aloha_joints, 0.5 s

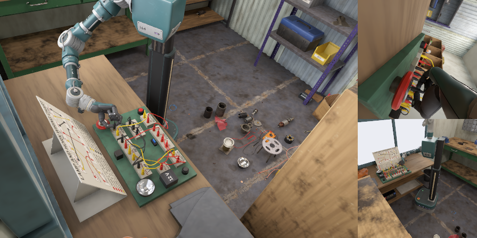R joints 40 32 -64 82 -53 55 11, 491 78 852, 45 82 -35, -88 48 0, 0, tips 17 35 107, 19 56 107, 7 45 63, -10 43 56, -22 42 51. Torso joints 727. Base. Camera 1112 546 1791, -64 -19 -74, -43 89 14
[0.692, 0.558, -1.110, 1.428, -0.923, 0.964, 0.197, 0.00, 0.017, 0.035, 0.107, 0.019, 0.056, 0.107, 0.007, 0.045, 0.063, -0.010, 0.043, 0.056, -0.022, 0.042, 0.051, 0.727, 0.000, 0.000, 0.000]

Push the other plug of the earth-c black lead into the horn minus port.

[0.691, 0.564, -1.110, 1.439, -0.924, 0.960, 0.202, 0.00, 0.019, 0.045, 0.102, 0.021, 0.047, 0.102, 0.007, 0.045, 0.063, -0.010, 0.044, 0.055, -0.021, 0.041, 0.051, 0.727, 0.000, 0.000, 0.000]
